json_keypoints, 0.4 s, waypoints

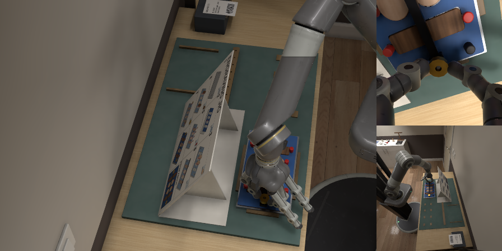R 308 383 66, -3 0 -100, -99 14 3, 22, tips 0 -25 176, 30 120 161, 0 21 178, -30 119 162. Base. Camera 36 1221 1487, 32 -53 -78, -88 -47 -4
{"arm": {"points": [311.0, 383.1, 186.1, 328.7, 380.4, 65.6, 287.2, 386.2, 66.7], "thumb": [0.0, -24.7, 175.7], "index": [30.3, 120.1, 161.1], "middle": [0.0, 20.5, 177.7], "ring": [-30.3, 119.2, 161.9]}, "base": [0.0, 0.0, 0.000]}

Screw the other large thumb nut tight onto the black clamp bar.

{"arm": {"points": [309.1, 381.1, 186.4, 314.7, 372.1, 66.1, 300.0, 394.6, 66.8], "thumb": [0.0, -15.1, 172.7], "index": [30.3, 109.6, 169.0], "middle": [0.0, 9.2, 173.4], "ring": [-30.3, 105.7, 171.0]}, "base": [0.9, 0.0, 0.000]}
